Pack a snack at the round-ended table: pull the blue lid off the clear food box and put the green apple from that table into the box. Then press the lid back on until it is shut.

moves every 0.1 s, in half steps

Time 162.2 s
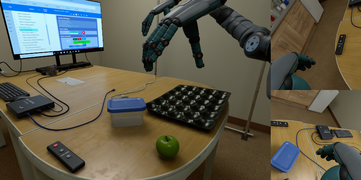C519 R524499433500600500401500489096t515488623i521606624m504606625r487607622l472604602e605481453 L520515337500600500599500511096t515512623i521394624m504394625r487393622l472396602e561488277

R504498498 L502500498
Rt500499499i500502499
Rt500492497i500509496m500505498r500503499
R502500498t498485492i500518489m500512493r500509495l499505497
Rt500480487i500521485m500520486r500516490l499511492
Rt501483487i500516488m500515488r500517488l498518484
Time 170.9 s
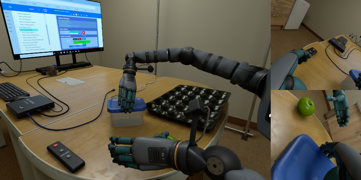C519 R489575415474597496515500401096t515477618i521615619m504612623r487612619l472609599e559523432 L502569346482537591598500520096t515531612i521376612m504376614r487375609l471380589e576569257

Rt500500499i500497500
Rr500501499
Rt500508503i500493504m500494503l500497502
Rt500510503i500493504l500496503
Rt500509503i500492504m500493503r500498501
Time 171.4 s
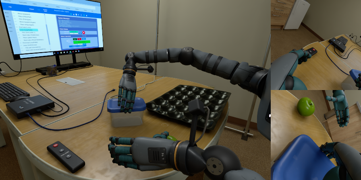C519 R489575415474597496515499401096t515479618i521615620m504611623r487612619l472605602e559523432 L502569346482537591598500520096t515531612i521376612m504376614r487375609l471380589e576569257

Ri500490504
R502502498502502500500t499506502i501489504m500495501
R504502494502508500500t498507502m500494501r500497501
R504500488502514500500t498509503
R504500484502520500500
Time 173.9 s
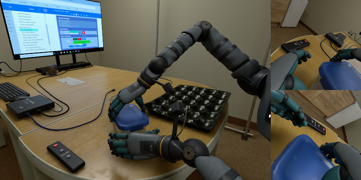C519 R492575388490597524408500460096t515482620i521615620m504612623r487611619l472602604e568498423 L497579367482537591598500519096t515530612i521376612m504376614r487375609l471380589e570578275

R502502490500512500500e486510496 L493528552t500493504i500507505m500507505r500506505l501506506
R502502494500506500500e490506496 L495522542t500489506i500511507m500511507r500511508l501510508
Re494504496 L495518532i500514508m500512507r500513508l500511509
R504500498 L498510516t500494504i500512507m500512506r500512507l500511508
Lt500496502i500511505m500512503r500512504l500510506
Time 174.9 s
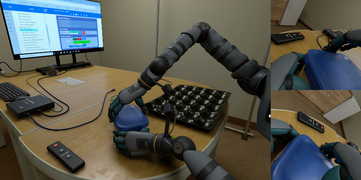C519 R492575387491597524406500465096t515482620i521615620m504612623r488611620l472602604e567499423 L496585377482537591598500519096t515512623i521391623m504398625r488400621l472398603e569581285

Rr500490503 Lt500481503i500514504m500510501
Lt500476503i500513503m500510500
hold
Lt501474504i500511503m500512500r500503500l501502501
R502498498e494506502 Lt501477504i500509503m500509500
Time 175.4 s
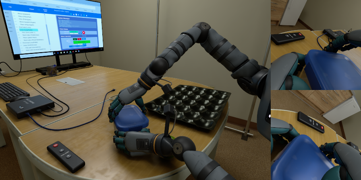C519 R492575387491597524406500465096t515481620i522615620m504612623r488611620l472602604e567499423 L496585376482537591598500519096t515511623i521397624m504400625r488402621l472403606e569581285

R502492498e494510506 Lt500485503i500505502m500507500
R502488498e496508506 Lt500487503i500504502m500508500
R502482498e498508506 Lt500489502i500504501m500506500
R502476498t498517504i499486505r500490503e500506506 L504498496t500496501i500503501m500502500r500501500
R502472498e500506506 Lt499500500i500501500m500499500r500499500
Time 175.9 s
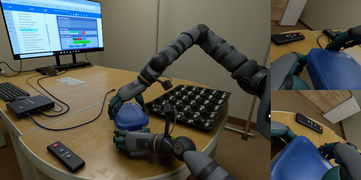C519 R492571387491597524406500465096t515481620i522613621m504611624r487610620l472602604e567500425 L496585376482537591598500519096t516513622i521395624m504401625r487403621l473403606e569581285

R502470498e500508510 L502498496t499500500i500499500m500498500r500498500l500499499
R502470498e498512512 L502498496t500501500i500498500m500497500r500497500l500498499
R502470500e498510508 Lt500501500i500498499m500497500r500497500l500497498
R502472498e500506504 Lt501503499i500497499m500494500r500493500l499493497
R504482498e498504502 Lt500506497i500491495m500490497r500487497l499486492
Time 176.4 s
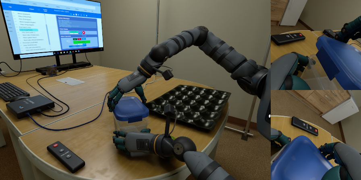C519 R492563387491597524406500465096t515481620i521613621m504611624r487609621l472602604e568502428 L496585376482537591598500520096t515517621i521393624m504395625r487396622l473401605e569581284

R504494498 L502498498t500512493i500485490m500486493r500484493l499483489
Lt500511492i500486490m500486491r500489494
Lt498506495i500491493m500490493r500492494
R502498498 Li500497497r500494496l500496496
Lt500499500i500501500l500496496
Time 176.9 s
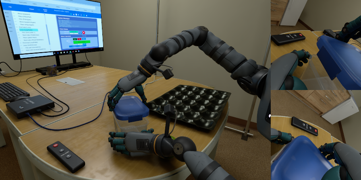C519 R492563387491597524406500465096t515481620i521613621m504611624r487609621l472602604e568502429 L496585376482537591598500520096t514527614i521378614m504379616r487380613l473387596e569581284

R506490500 L504494490
R512474504t496518504i500488504r501490503e506508512 L509484474
R526464515e515512526 L511472458498502502500
R545466529e533508539 L515460448496502502500
R559472539e547508547 L521444446490504504500
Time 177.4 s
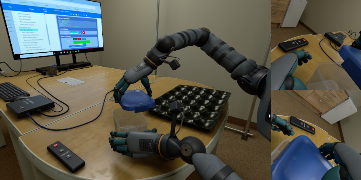C519 R499556392491597524406500465096t515481620i521613621m504611624r487609621l472602604e573503435 L498578366482540590598501519096t515527614i521380614m504379616r487378612l473386595e569578276

R569480546e557512549 L527424455482510508500
R571488546 L529418469476514511500
R567494543 L528426487472514513500
R559496539 L528440499470514513500t500496503i500503503m500504504r500505504l499509507
R551496535 L528456503468516513500t500489506i500509506m500510507r500510507e480432496
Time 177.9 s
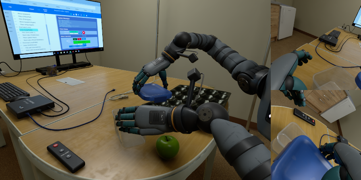C519 R516553404491597524406499465096t515481620i521613621m504611624r487609621l472602604e589511449 L506560361487560579599515505096t515525616i521381616m504381618r487381614l472391599e565560266

R543496527i500489504m500489502r502489503 L528472501468516513500t500488507i500511507m500512508r500512508
R536496521 L528482501470514513500i500512507m500511506r500511506
R526498515 L530490503470514513500t500495503i500504503m500505503r500506503
R514498506 L530494505470516511500t500496502i500503502m500503501r500503501
L528496503470514511500t500498501i500501500m500501500
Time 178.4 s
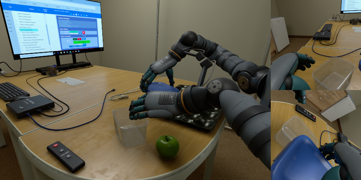C519 R523553409491597524406500465096t515481620i521613621m504611624r488609621l472602604e594519454 L513557361489580559596525485096t515513623i521392623m504393625r487393621l472395602e562547266

L530496503470514513500t500490503i500506502m500504501
L532496503470516513500t500499500i500501500m501500500
L530496503470516513500t500494501i500503501m500501500
L530498503468514513500t500502500i500501501m500502500r500503500l500502501
L530500503468514513500t500503499i500500501m499500500r500500501l500501500
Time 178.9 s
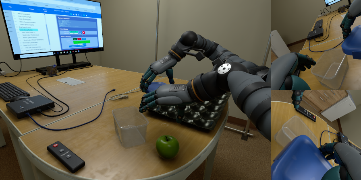C519 R523553409491597524406500465096t515481620i521613621m504611624r488609621l472602604e594519454 L521557361485593535589529463096t515508624i521396625m504396625r487395621l472397603e560538270

L530502503470514513500i500499500m500499500e496462516
L532508503470514513500r500499500e496466516
R502498498 L534514503470514513500l501501501
L534520505472514511500
Rt496517503r501489503 L530526503474514511500
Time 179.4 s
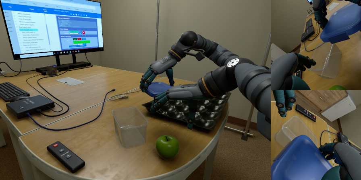C519 R523553409491597524406500465096t515481620i521613621m504611624r488609621l472602604e594518454 L529561362476597510579525444096t515511623i521396625m504394625r487394622l472397603e558530275

L526532503476512509500l500499499
L520536500480508508500
L512540500486506506500
L506536500492504504500
L502518500496502502500
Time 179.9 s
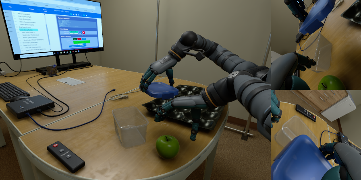C519 R523553409491597524406500465096t515482620i521614620m504611624r488609621l472602604e594518454 L532571362471596497574521436096t515511623i521396625m504394625r487394622l472396602e557531279

hold
hold
hold
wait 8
L494524498
L486548498
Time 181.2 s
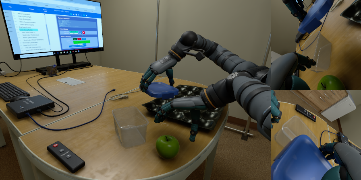C519 R523553409491597524406500465096t515482620i521614620m504611624r488609621l472602604e594518454 L531573362471596497574520436096t515511623i521396625m504394625r487394621l472396602e556532280

Rt496515503i500489504m500487502 L482556496
L482556498t500491501i500502500m500503500r500503500l500499500e498532496
L486550498t500486501i500508500m500509500r500509500l500503502e498528500
L490538498t500483501i500511500m500513500r500512500l500506504e500522502
L496520498t500486500m500513500r500512500l500508504
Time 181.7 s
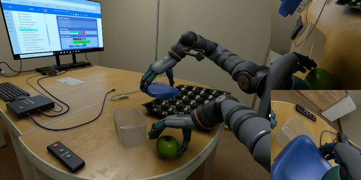C519 R523553409491597524406500465096t515481620i521613620m504611624r488609621l472602604e594519454 L526587362471596497574520436080t515499624i521405626m504402625r488402622l472398604e556540279

Lt500497500i500509499m500513500r500512500
Lt500495500i500501500m500500501r500505500l500507503
Lt500487500i500505501m500500501l500504502
Lt501477499i500507501m500501500
L500496500t501477499i500511501m500505499
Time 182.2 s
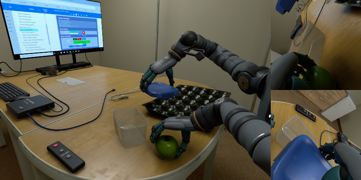C519 R523553409491597524406500465096t515481620i521613621m504611624r488609621l472602604e594519454 L526588361471596497574520436072t515493624i521407625m504406626r488411622l473409609e556541279

L500478500502504502500i500514501m500508499r500501500l500501500
L502454498502506502500r500502500
L504436498502508502500
L500422500502512502500
L492414504504516502500
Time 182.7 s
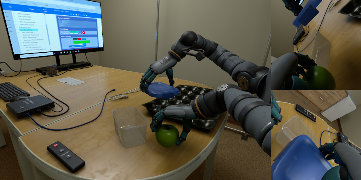C519 R523553409491597524406500465096t515481620i521613621m504611624r488609621l472602604e594519454 L526575362470595500569522431071t515493624i521407626m504407625r487412622l473411609e557534276

L484412514506520504500e508458492
L467426527506524504500e502470506
L449444541508528504500e496488518
L439468553510532506500
L435484557510532506500
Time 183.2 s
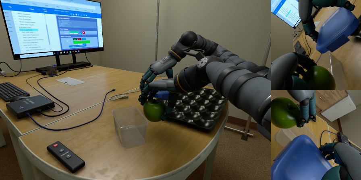C519 R523553409491597524406500465096t515481620i521613621m504611624r488609621l472602604e594519454 L514558371468594514549529418071t515493624i521407626m504407625r487412622l473410609e557528280

L435498555508528506500
L441504549506524506500
L449508543506520506500
L457510537506516504500
L463510531504512504500
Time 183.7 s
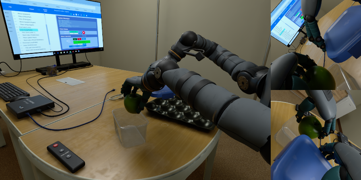C519 R523553409491597524406500465096t515481620i521613621m504611624r488609621l472602604e594518454 L498559385469591526529535411071t515493624i521407626m504407625r487412622l473410609e553535295

L471508525504510504500e499514550
L488504514502506502500e499504532
Le502500510
L504498498
hold
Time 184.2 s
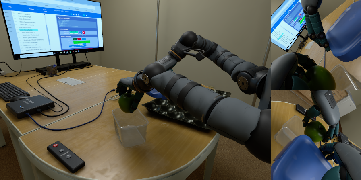C519 R523553409491597524406500465096t515481620i521613621m504611624r488609621l472602604e594519454 L493560389469591528525537410071t515493624i521407626m504407625r487412622l473410609e553537301

L504498498
hold
Lt501479498i498514500
hold
L506500496
hold
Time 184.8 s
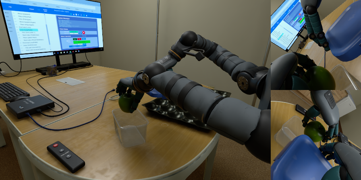C519 R523553409491597524406500465096t515481620i521613621m504611624r488609621l472602604e594519454 L494560389469591528525537410071t515493624i520407625m504407625r487412622l473410609e553537301

L504498498
hold
hold
L502522498e500506502
L502548498e498508500
L500564496e498516500
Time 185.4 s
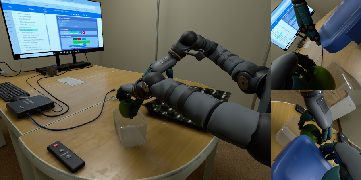C519 R523553409491597524406500465096t515481620i521613621m504611624r488609621l472602604e594518454 L493567389469591528525536410071t515493624i520407625m504407625r487412622l473410609e553538301

L502570496t500479498m501507499e498528502
L502568498e502538502
L504558498e502536504
L504546498e502528506
L504536498t500484499i500510501m501505500
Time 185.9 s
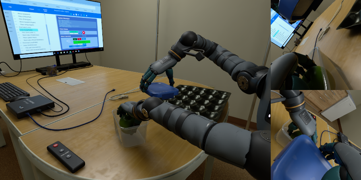C519 R523553409491597524406500465096t515481620i521613621m504611624r488609621l472602604e594518454 L493584389469591528525537410071t515493624i520408625m504407625r487412622l473410609e553545300

L504518498t500495500i500503500m500502500
L502506498t500501500i500499500m500499500r500499500
Lt500501500i500499500m500499500r500498500l500498500
Lt500501500i500498500m500498500r500497500l500497499
Lt500501500i500498500m500497500r500497500l500497499
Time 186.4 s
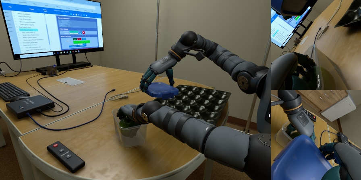C519 R523553409491597524406500465096t515481620i521613621m504611624r488609621l472602604e594518454 L493586389469591528525537410076t515495624i521405625m504405625r487410622l473408608e553547301

Lt500507500i500494500m500494500r500493500l500494498
Lt500510500i500494500m500492500r500490500l500492497
Li500495500m500495500r500492500
Li500499500m500499500
L504494498i500502500m500503500
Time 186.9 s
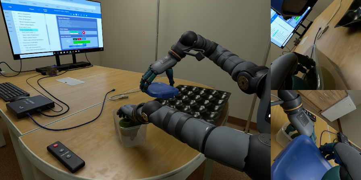C519 R523553409491597524406500465096t515481620i521613621m504611624r488609621l472602604e594518454 L493586389469591528525537410092t515506624i521399625m504398625r487400622l473401605e553547301

L504474498
L504448498
Rt497514503i500490504m499487502r500489503 L504428498
L504418496
L504410490
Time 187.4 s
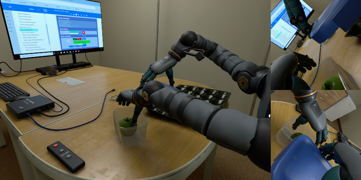C519 R523553409491597524406500465096t515481620i521614621m503611624r487609622l472602604e594518454 L493569388469591528525537410090t515506624i521401625m504400625r487400622l473401605e553540300

R500498496 L504408482e502452496
R484500488 L507422456e505460468
R466500477498500498500 L510438430e507472442
R453502465496500494500t495515503 L508448416e509480436
R443502459496498494500 L508452418e511484442
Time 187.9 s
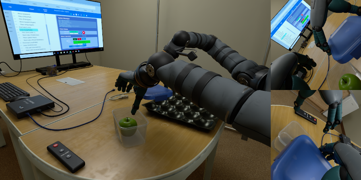C519 R514553403495597523406503465096t515481620i521614621m503610624r487609622l472602604e589511449 L495550372469591528525537410090t515506624i521401625m504400625r487400622l473401605e555529288

R435504457496498494500 L508456426
R429506454494500494500 L507462436
R433508455494500494500 L507466444
R441512459494498494500 L507470450
R451516467 L507476460
